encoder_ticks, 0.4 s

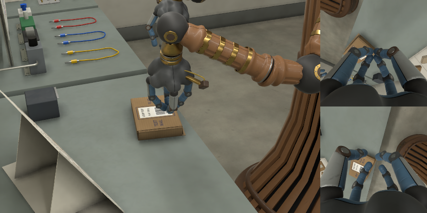R joints 58 46 -90 131 39 -112 -88, 558 -181 203, 25 -4 -97, -80 56 -23, 55, tips 0 -37 179, 20 0 179, 0 37 179, -20 0 179. L joints 42 40 -49 94 52 -114 -75, 693 256 186, -5 -30 -95, 16 94 -30, 8, tips 0 14 179, 14 0 179, 0 -14 179, -13 0 179. Torso joints 462. Base. Camera 1084 1423 847, -26 -84 -47, -95 32 -4
2713,2572,1028,3541,2491,775,1042,55,0,-37,179,20,0,179,0,37,179,-20,0,179,2528,2504,1491,3112,2645,748,1198,8,0,14,179,14,0,179,0,-14,179,-13,0,179,462,0,0,2048

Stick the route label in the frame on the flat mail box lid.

2709,2582,1032,3541,2506,774,1050,52,0,-35,179,35,0,179,0,35,179,-36,0,180,2527,2507,1492,3115,2648,745,1201,14,0,19,179,19,0,179,0,-18,179,-18,0,179,463,0,0,2048
